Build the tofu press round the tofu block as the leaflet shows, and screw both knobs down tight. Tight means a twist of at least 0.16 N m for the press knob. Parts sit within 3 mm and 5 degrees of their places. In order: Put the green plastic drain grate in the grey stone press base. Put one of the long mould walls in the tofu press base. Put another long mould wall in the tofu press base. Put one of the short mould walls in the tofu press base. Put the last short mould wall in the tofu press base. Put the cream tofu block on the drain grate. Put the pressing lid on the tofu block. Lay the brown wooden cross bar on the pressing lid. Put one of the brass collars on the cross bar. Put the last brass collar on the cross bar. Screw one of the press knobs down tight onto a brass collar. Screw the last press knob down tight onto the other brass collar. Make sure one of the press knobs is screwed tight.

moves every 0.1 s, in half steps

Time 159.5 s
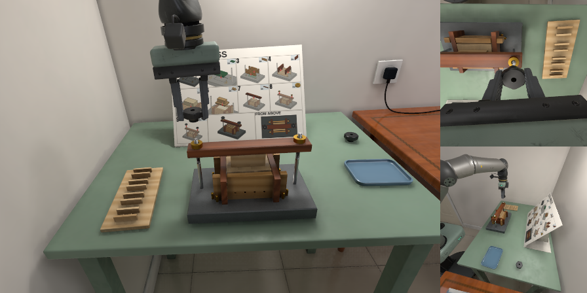C530 R483547361502600500401502490035e565491322

R499532498
R499532498
R500530498
R500522500502498500500
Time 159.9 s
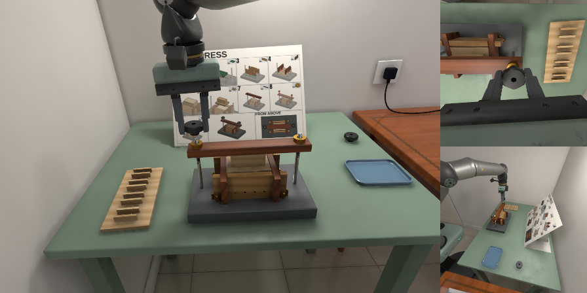C530 R483554360502600500401502489035e565491323

R500514500
R500504500500500500500
hold
hold
R500500500
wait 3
R500502500
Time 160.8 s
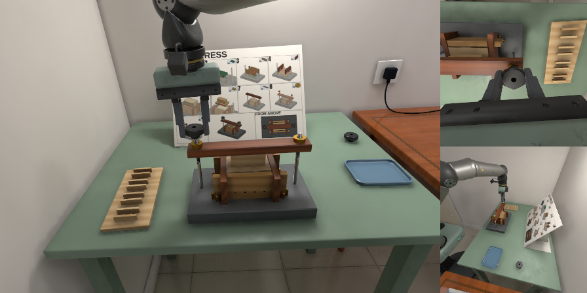C530 R483555360502600500401502489035e566492323

R500504502
R499506504
R500506502
R500506500
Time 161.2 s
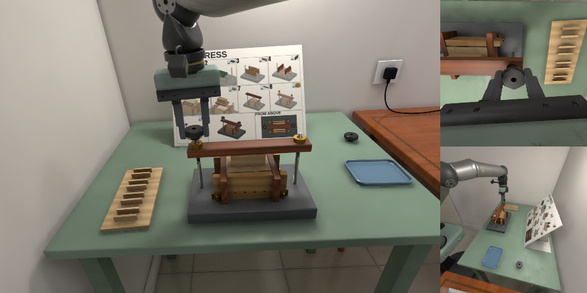C530 R482556361502600500401502489035e565492324

R500504500
R500506500
R500500500
hold
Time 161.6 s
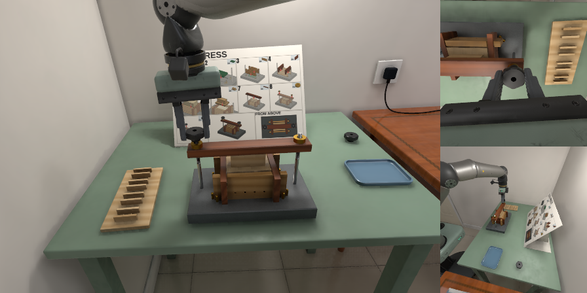C530 R483557361502600500401502489035e566492324

hold
hold
hold
hold
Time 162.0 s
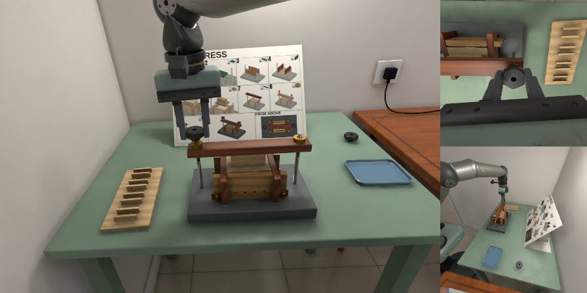C530 R483556361502600500401502489034e565492324

R498500500
R498502500
R498504500500504500500
R498504500500518500500
R498504500500534500500
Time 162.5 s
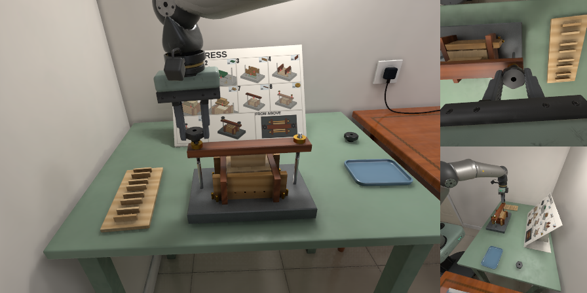C530 R483557361502600500400502499034e565492323

R498504500500552500500
R498504500500568500500
R498504500500580500500
R498504500500588500500
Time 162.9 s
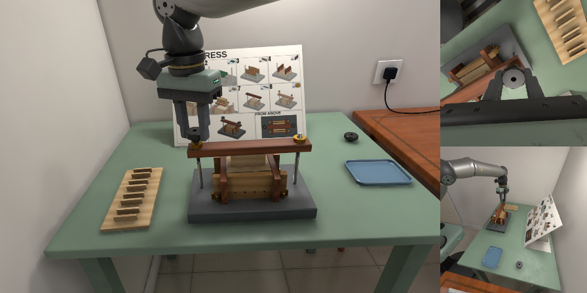C530 R483557361502600499414502550034e563490320

R498504500500592500500
R498504500500592500500
R498504500500590500500
R498504500500590500500
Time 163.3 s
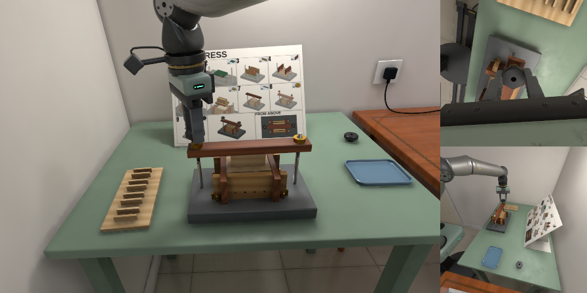C530 R483557361501600498458502591034e561488316

R499504498500592500500
R499504498500592498500
R499504498500592498500
R499504498500592500500
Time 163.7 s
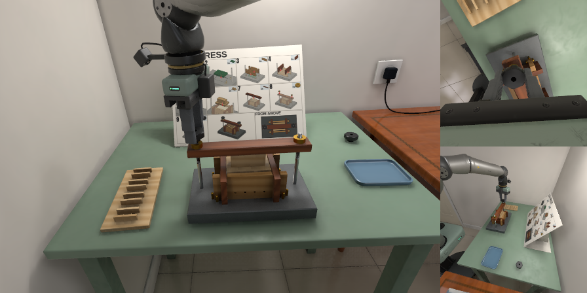C530 R483557361500600498527502596034e559487313

R499504498500592500500
R499504498500590500500
R499504498500590500500
R499504498500592500500
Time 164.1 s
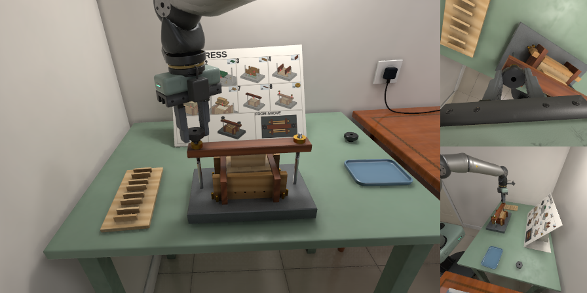C530 R484557361499600499587502550034e556486309

R499504498500592500500
R499504498500592498500
R499504498500592498500
R499504498500590500500
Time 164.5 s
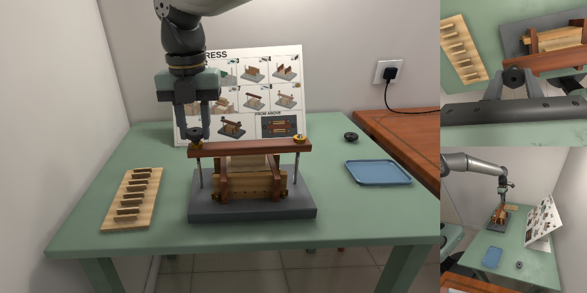C530 R484557360498600500598502482034e554485306

R497504497500590500500
R497504497500592500500
R497504497500592500500
R497504497500590500500
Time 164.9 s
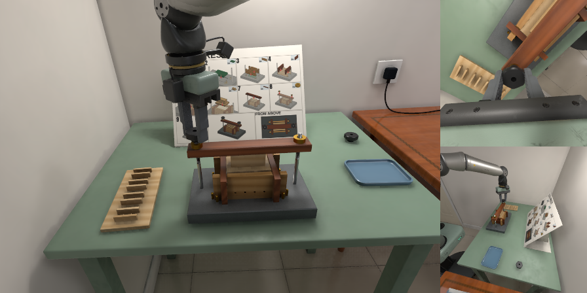C530 R484557360499600501564502423034e552485303

R497504497500584500500
R497504497500572500500
R497504497500556500500
R497504497500540500500
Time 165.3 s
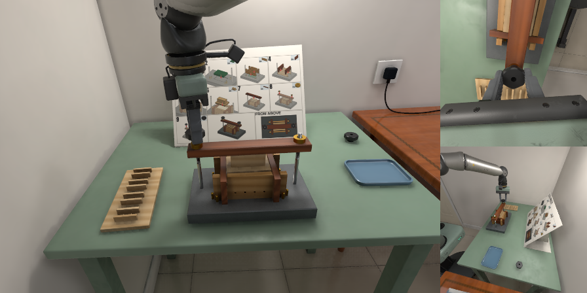C530 R483557360500600502520502402034e550485301

R497504497500520500500
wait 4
R497504497498500500506
hold
hold
R497504497500500500500
hold
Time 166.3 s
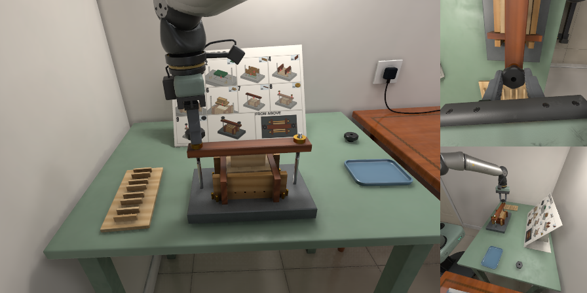C530 R483557360500600502514502401035e550485300

hold
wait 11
R497504497500502500500
R497504497500514500500
R497504497498526500500
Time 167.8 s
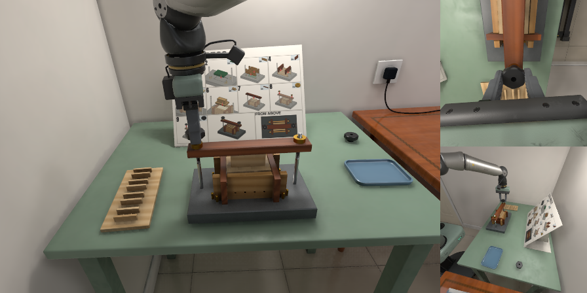C530 R483557360500600502509502400035e549485300

R497504497498530500500
R497504497500530500500
R497504497500530500500
R496504499500530502500
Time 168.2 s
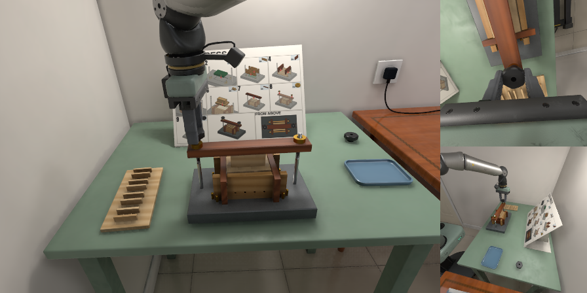C530 R483557360501600502484502401035e548485299

R496504499500530502500
R496504499500530500500
R497502497500528500500
R497502497500516500500
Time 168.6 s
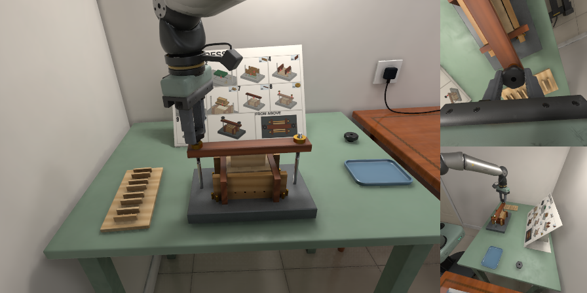C530 R483557360501600502464502407035e548485298

hold
hold
R500500500500500500519
hold
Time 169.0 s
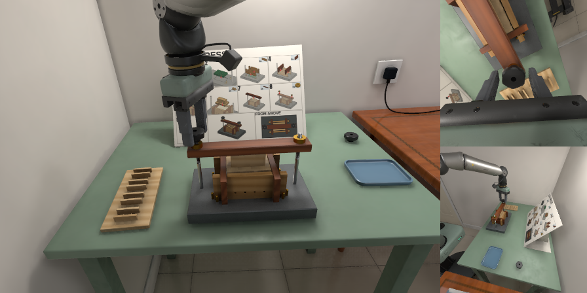C530 R483557360501600502463502407050e547485298

hold
hold
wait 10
R500500500500494500500
R500500500500472500500
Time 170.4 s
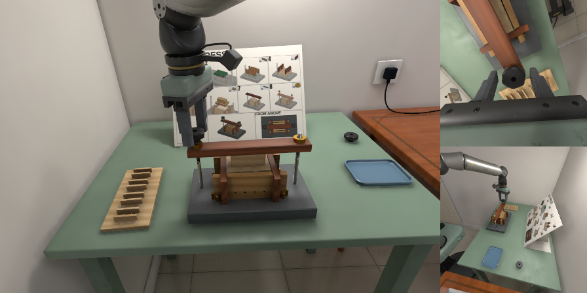C530 R483557360501600502468502405054e548485298

R500500500500450500500
R500500500500442500500
R500500502500440500500
R500500502500440500500
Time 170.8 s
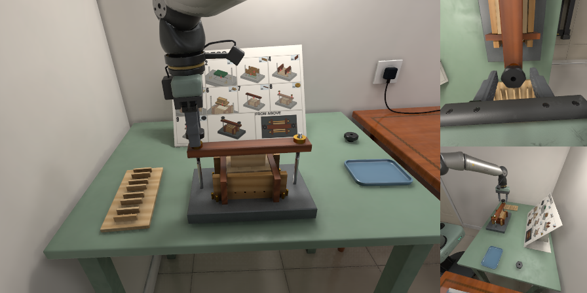C530 R483557360500600502512502401054e549485300

R500500500500440500500
R500500498500440500500
R500500500500440500500
R500500502498440500500
